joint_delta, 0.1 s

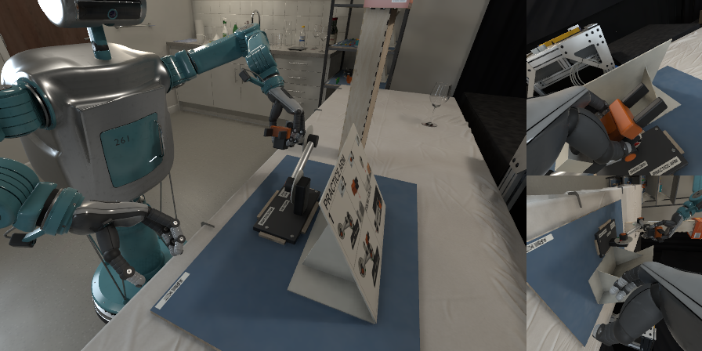R joints 104 79 -91 115 100 -34 -71, 569 -299 211, 70 -6 -71, 8 100 0, 55, tips 16 12 124, 21 82 125, 5 81 125. L joints 132 45 -112 109 77 -52 81, 593 137 258, 2 -33 -94, -100 -5 0, 26, tips 15 -23 124, 20 -64 125, 5 -64 126. Torso joints 188. Base. Camera 850 -476 558, -39 75 -53, 88 47 1

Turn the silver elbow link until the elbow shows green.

R500500500500500500499501t500499500i500500500m500501500 L502501504496512499493485t503470490i500519493m500511496 B500500500
